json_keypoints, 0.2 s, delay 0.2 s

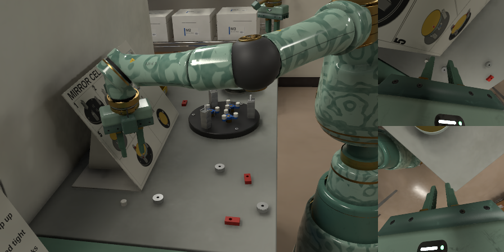R 388 -329 159, 0 0 -100, 95 -31 0, 22. L 484 514 118, 8 -9 -99, -73 -68 1, 31. Base. Camera -18 1125 587, 43 -77 -48, -89 -45 -8
{"right": {"points": [387.8, -329.2, 278.8, 368.2, -322.6, 158.7, 407.9, -335.7, 158.8]}, "left": {"points": [474.7, 524.8, 237.2, 465.7, 496.0, 118.2, 503.0, 531.0, 117.9]}, "base": [0.0, 0.0, 0.000]}

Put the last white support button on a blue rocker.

{"right": {"points": [388.0, -329.3, 278.7, 368.4, -322.7, 158.6, 408.1, -335.8, 158.7]}, "left": {"points": [473.5, 588.2, 187.2, 465.2, 557.2, 68.5, 504.8, 594.0, 68.4]}, "base": [0.1, 0.1, 0.000]}
